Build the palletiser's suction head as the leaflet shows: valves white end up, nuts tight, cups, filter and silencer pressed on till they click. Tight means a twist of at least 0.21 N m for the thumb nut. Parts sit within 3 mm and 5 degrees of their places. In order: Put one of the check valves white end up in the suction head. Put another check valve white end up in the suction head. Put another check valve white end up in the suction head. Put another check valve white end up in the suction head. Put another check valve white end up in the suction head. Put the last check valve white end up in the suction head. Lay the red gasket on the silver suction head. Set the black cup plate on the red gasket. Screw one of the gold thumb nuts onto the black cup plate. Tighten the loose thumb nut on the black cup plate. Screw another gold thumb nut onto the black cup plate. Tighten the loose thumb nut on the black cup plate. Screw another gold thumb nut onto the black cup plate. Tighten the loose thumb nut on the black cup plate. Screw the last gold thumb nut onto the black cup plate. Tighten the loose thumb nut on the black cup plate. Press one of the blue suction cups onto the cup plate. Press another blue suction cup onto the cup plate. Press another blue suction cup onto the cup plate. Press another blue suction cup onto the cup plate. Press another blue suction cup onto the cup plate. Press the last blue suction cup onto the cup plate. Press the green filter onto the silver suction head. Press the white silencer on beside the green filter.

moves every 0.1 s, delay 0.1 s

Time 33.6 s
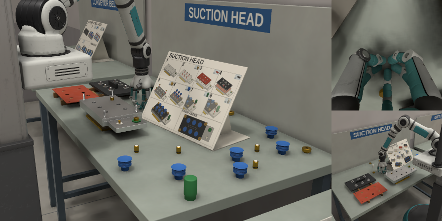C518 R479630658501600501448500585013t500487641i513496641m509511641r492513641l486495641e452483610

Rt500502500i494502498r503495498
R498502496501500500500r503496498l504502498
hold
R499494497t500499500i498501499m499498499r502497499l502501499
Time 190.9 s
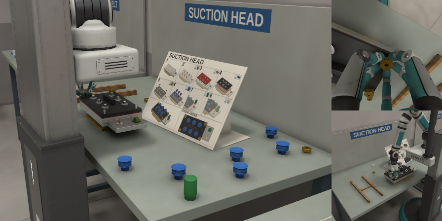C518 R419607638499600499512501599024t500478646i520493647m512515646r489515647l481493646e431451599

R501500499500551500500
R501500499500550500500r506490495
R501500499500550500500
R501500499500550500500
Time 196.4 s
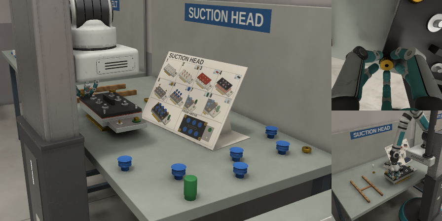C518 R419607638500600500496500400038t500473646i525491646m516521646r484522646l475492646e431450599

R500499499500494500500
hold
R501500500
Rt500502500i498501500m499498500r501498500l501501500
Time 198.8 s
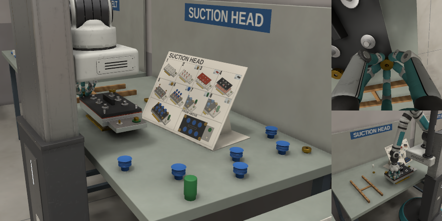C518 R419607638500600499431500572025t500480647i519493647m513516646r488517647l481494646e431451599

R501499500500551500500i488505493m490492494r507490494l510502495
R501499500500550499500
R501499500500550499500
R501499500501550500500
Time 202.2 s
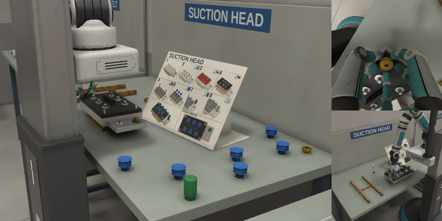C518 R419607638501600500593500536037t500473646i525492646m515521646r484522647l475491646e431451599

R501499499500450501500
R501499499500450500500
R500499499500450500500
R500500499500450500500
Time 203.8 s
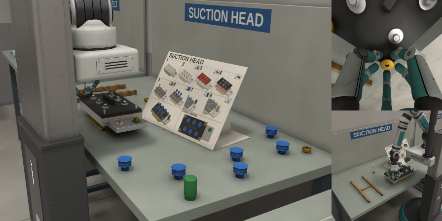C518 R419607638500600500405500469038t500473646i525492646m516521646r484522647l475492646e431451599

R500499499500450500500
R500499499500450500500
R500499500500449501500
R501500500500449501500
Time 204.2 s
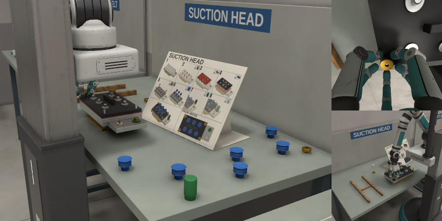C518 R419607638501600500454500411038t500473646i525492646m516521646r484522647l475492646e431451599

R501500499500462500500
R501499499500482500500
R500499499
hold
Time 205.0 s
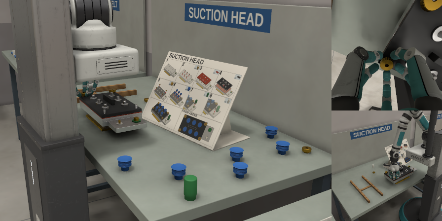C518 R419607638500600499506499400033t500476647i523492647m515520646r486520646l476492646e431451599

R500499499501503500500t500505500i495502500m497497500r503496500l504501500
R500499499501503500500t500505500i495502500m498496500r503496500l504502500
R501500499500506500500t500503500i495502500m498496500r500500499l504502500
R501500499500523500500t500499499i500500499m501500500r499500499l502501500
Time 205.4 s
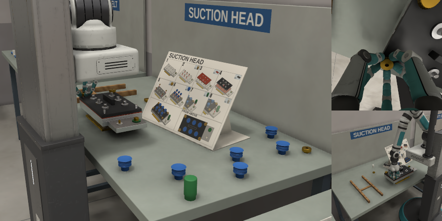C518 R419607638500600500501500400027t500479647i520493647m513518647r487518647l480493647e431451599

R501500499500541500500t500504498i495502497m497496498r504494497l504501498
R500500499500549500500t500508496i491504495m494493495r507490495l509502495
R500500499500550500500t500510496i487505494m491490494r508488494l512502494
R500500499500550500500m491491494
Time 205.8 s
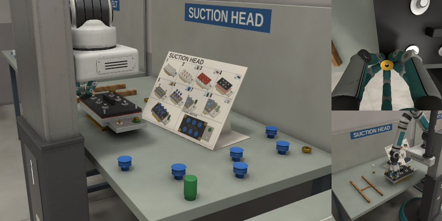C518 R419607638500600500444500417025t500480646i519493646m513516646r488517646l481494646e431451599

R500499499500550500500i488505494
R500499500500550500500m491492494
R500500500500550500500r508490494l512501494
R500499500500551500500
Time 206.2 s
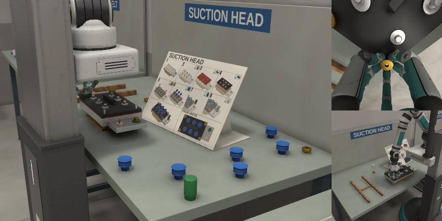C518 R419607638500600500402500480025t500480647i519494647m513516646r488517646l481494646e431451599

R500499500500551500500
R500499500500550500500
R500499500500550500500
R500499500501550500500
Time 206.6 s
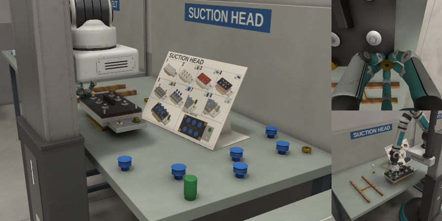C518 R419607638500600499416501554025t500480647i519494647m513516646r488517646l481494646e431451599

R500499500501550500500
R501499500500550500500m490493494l512501494
R501499500500551500500
R501499500500551500500
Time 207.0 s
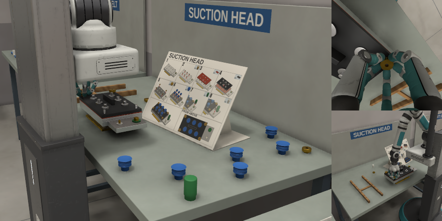C518 R419607637500600499477501597025t500480647i519494647m512516646r488517646l481493646e431451599

R501499500500550500500
R501500500501550500500
R501499500501550500500
R501499500500550500500t500510495r508492495
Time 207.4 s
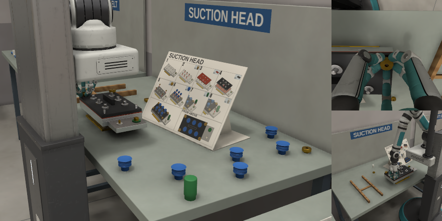C518 R418607638500600500560500580025t500480647i519494647m512516646r487516646l481493646e431451599

R501500500500550500500
R501499500500550500500
R501499500500551500500
R501500500500551500500
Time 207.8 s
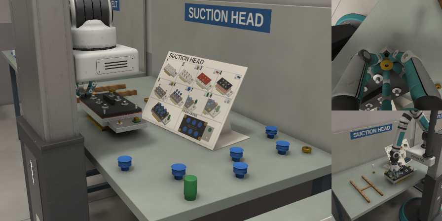C518 R418607638500600499597500525025t500480647i519494647m512517646r487517646l481493646e431451599

R501499499500550499500
R501499499500550499500
R501500499501550500500
R501499499501550500500
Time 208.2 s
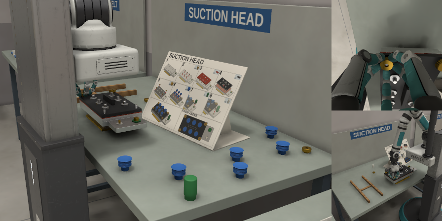C518 R418607638500600499587500451025t500480647i518494646m512517646r487517647l481493646e431451599

R501499499500545500500i489503494r510492495
R501499499500527500500
hold
R501499499500501500500
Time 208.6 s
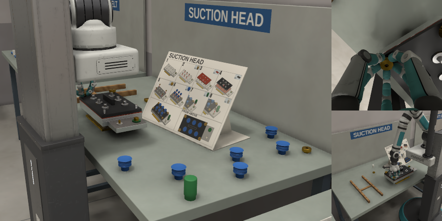C518 R419607638500600500550500414025t500480647i518494646m512517646r487517647l481493646e431451599

hold
Rt500507497i492503496m494494496r507494496l509501496
R500499499500499500500t500502499i498501499m498498499r502498499l503500499
R500499499500498500500t500499500i501500500m500501500r500501500l499500500
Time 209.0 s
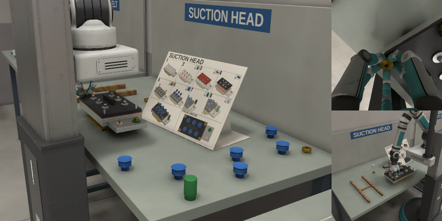C518 R419607638500600500550500414025t500480647i519494646m512517646r487517647l480493646e431451599

R501500499500497500500m500501500
R501500499500492500500t500499500r500501500
R500499499500475500500i501500500m500501500r500501500l499499500
R500499499500458500500t500497500i503499500m502503500r498503500l497499500
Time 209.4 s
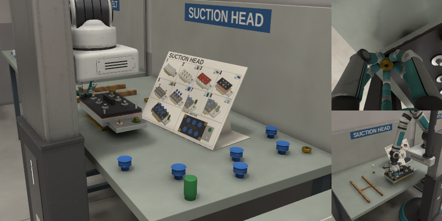C518 R419607638500600499560500420029t500478647i520494647m512518646r486519647l479493647e431451599

R501500499500451500500t500495500i506497500m503504500r497504500l494498500
R501500499500450500500m503503500l496499500
R500499500500450500500i503499500r499501499l498500500
R500499500500450501500
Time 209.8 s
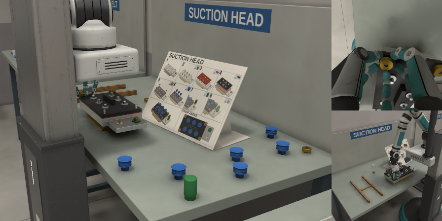C518 R419607638501600499600499491038t500473647i526491647m515522646r484522647l474491647e431451599

R500499499500449501500
R501499499500449500500
R501499499500450500500
R500499499500450500500
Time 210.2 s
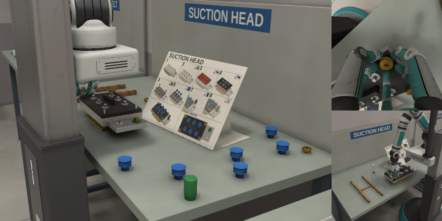C518 R419607638500600500583500556038t500473647i526492647m516522646r484522646l474492647e431451599

R500500499500450500500
R500500499500450501500
R501499499500450501500
R501499499500450500500
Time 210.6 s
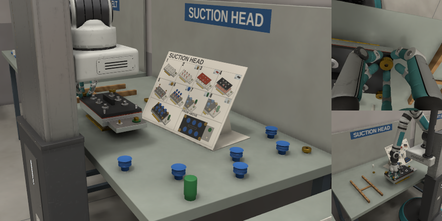C518 R419607638500600500520500598038t500473647i526492647m516522646r484522646l474492647e431451599

R501499499500449500500
R500499499500449500500
R500499500500450500500
R500500500500450500500
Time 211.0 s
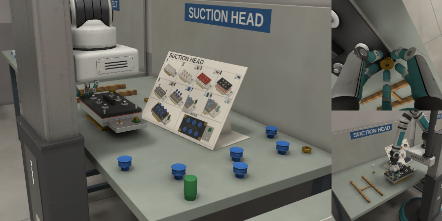C518 R419607638500600500446500584038t500473647i526492647m516522646r484522646l474492647e431451599

R501500499500450500500
R501499499500450500500
R500499499500450500500
R500499499500450500500
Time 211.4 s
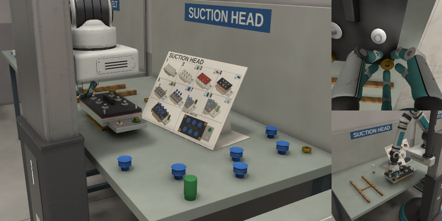C518 R419607638500600500401500513038t500473647i526492647m516522646r484522646l474492647e431451599

R500499499500449500500
R501499499500449500500
R501499499500450501500
R500500499500450501500
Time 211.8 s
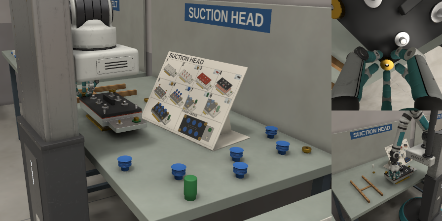C518 R419607638500600499415500448038t500473647i526492647m516522646r484522646l474492647e431451599

R500500499500450500500
R501499499500450500500
R501499499500450500500
R500499499500456500500
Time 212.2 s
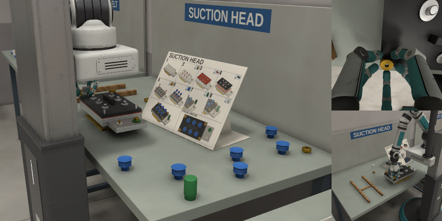C518 R419607638500600499475499403038t500473647i526492647m516522646r484522646l474492647e431451599

R500499499500475500500
hold
hold
Rt500502499i499500500
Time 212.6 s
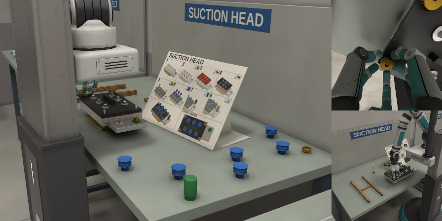C518 R419607638501600499507499400038t500473647i526492647m516522646r484522646l474492647e431451599

R500500500501502501500t500505499i496501500m498497500r502497500l504501500
R500500500501503501500t500506500i495502500m497496500r503497500l505501500
R501499499500503500500i495502500r503497500l505501500
R501499499500503500500t500504500i495502500m497496500r503496500l505502500
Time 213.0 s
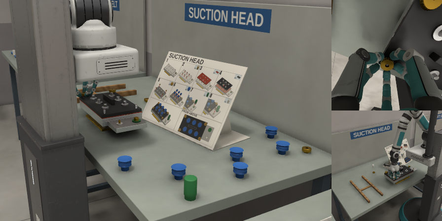C518 R419607638500600500504500400030t500478647i522493647m514519647r486519646l478493647e431451599

R500499499500506500500t500505500i494502500m497496500r503496500l505502500
R500499499500523500500t500501500i494502500m500499500r499500500l505502500
R501500499500541500500t500503498i495502497m497496497r502496497l504501497
R501500499500549500500t500507496i491503494m493492495r505492495l509502495
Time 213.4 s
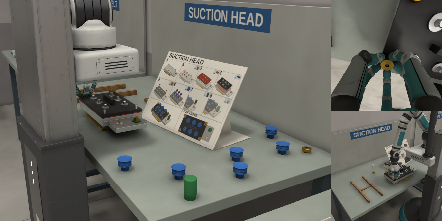C518 R419607638500600500469500405028t500480647i519494648m514518647r487518647l480494648e431451599

R500500499500550500500t500509495i488504492m491489493r508489494l513503493
R500499499500550500500m491490493
R500499499500550500500m491491494l512502494
R500499499500550500500i488505494
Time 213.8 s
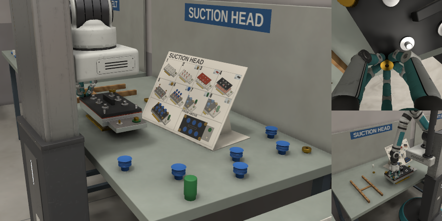C518 R419607638500600500412500453025t500481646i518493647m513516646r488517646l481494647e431451599

R500499499500550500500
R500499500500550500500
R500499500500550500500
R500499500500550500500
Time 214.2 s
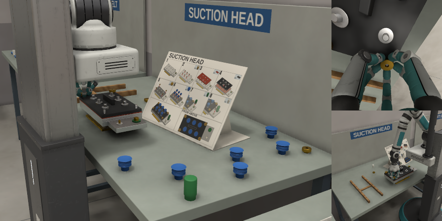C518 R419607638500600500402500518025t500481646i519493647m513516646r488517646l481494647e431451599

R500499500500550500500i488506493m490492494l512501494
R500499500500550500500
R500499500500551500500
R500499500500551500500
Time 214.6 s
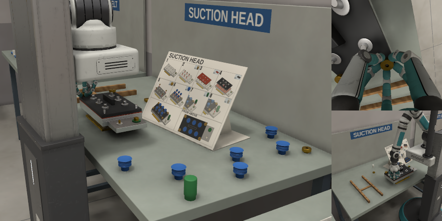C518 R419607637500600499450501587025t500480646i519494647m513517646r487517646l481493647e431451599

R500499501500550500500
R501499501501550500500
R501499500501550500500
R501499500500550500500m491493494r507492495l512503494
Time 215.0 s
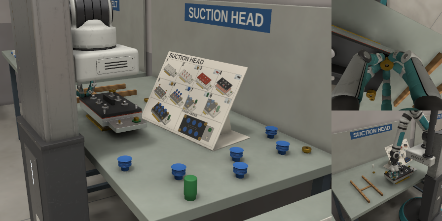C518 R418608637500600500515500599025t500480647i519494647m512517646r487516646l481493647e431451599

R501499500500550500500
R501499500500550500500
R501499500500550500500
R501499500500550500500
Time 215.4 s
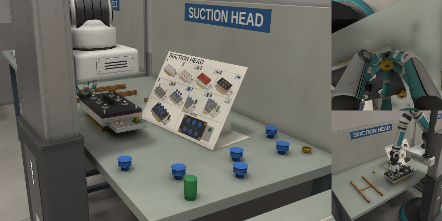C518 R418608638500600499580500560025t500480647i519494647m512517646r487516646l481493647e431451599

R501499500501550500500
R502499500501550500500
R501499500500550500500i489505494r509493495l513503493
R501499499500551500500
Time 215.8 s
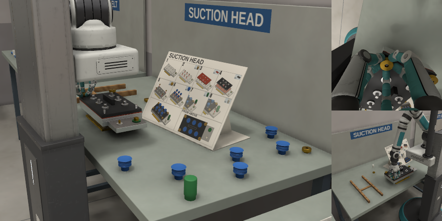C518 R418608638500600500598500478025t500480646i518494646m512517646r487517646l481493647e431451599

R501499499500550499500
R501499499500550499500
R501499499500545500500
R501499499500527500500
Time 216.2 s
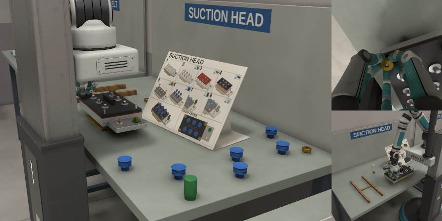C518 R418608638500600500563499423025t500481646i519494646m512517646r487517646l481493646e431451599

hold
hold
Ri489504494m492492495l512502494
R501499499500499500500t500504498i495502497m496496498r504496498l506501497
R501499499500498500500t500499500i500500501m500501500r500500501l500501500
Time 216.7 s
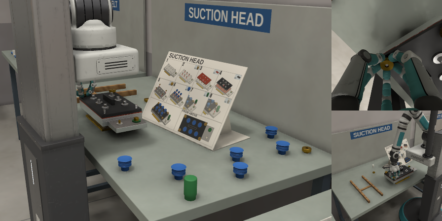C518 R418608638500600499551499414025t500481646i519494646m512517646r487517646l481493646e431451599

R501499499500497500500i501500500r500501500l499500500
R501499499501494500500m500501500
R501499499501477500500t500499499i501500499m500501499r500501499l500500499
R501499499500459500500i501499499m501501499r500501499l499500499
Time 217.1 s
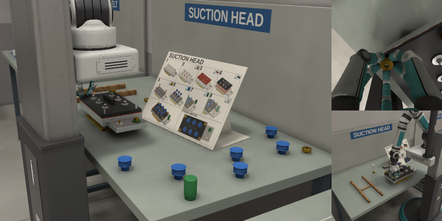C518 R419608638500600500556500417028t500479647i520494647m513518646r486518647l479493647e431451599

R500499499500451500500t500495500i506498500m503504500r497504500l495499500
R500500499500450500500m503503501r498504500l495499500
R501500499500450500500i504498500r499502500
R501499499500450500500l499500500
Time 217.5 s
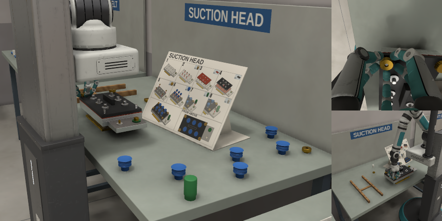C518 R419608638500600500596500472036t500475646i524493647m515521646r484521647l475492647e431451599

R500499499500450500500
R500499500499450500500
R501499500499450500500
R501499499500450501500
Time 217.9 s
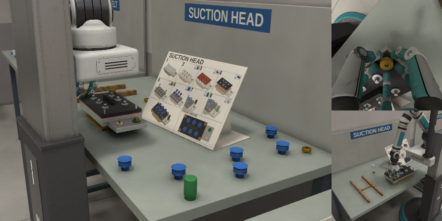C518 R419607638501600499584500555037t500473647i526491646m516521646r484522646l474492647e431451599

R500499499500449501500
R500499499500449500500
R500500499500450500500
R500500499500450500500
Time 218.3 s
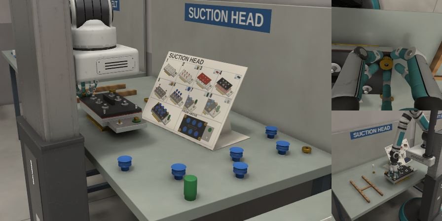C518 R419607638500600500530500595037t500473647i526491646m516521646r484522646l474492647e431451599

R501499499500450500500
R501499499500450500500
R501499499500450500500
R500499499500450500500
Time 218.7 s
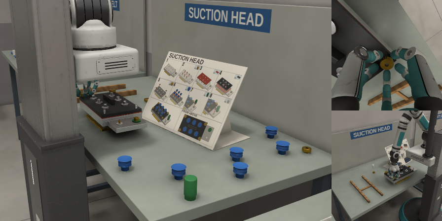C518 R419607638500600500456500590037t500473647i526491646m516521646r484522646l474492647e431451599

R500499500500450500500
R500500500500450500500
R501500499500450500500
R501499499500449500500
